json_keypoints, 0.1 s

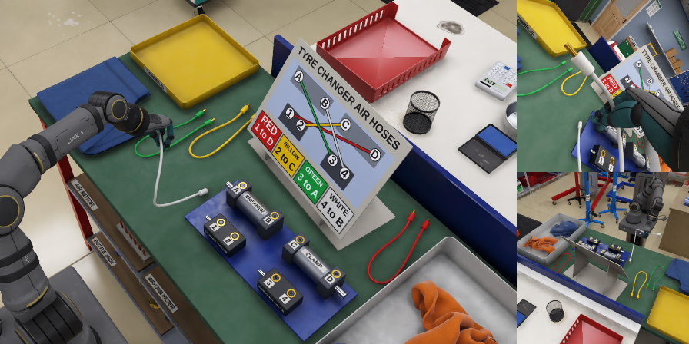R 475 233 208, 0 -9 -100, 100 -4 0, 0, tips 12 43 103, 21 38 104, 3 37 105. Base. Camera 36 -594 1315, 41 45 -80, 77 -63 4
{"arm": {"points": [475.6, 243.6, 327.4, 465.2, 233.6, 207.8, 485.1, 232.8, 207.8], "thumb": [12.2, 43.2, 103.5], "index": [20.9, 37.5, 104.0], "middle": [2.6, 36.7, 104.9]}, "base": [0.0, 0.0, 0.000]}

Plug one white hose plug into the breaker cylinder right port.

{"arm": {"points": [470.5, 247.2, 340.8, 461.8, 235.6, 221.2, 481.7, 238.0, 221.3], "thumb": [13.9, 54.5, 98.7], "index": [16.8, 30.4, 101.0], "middle": [3.6, 32.7, 102.1]}, "base": [0.0, 0.1, 0.000]}
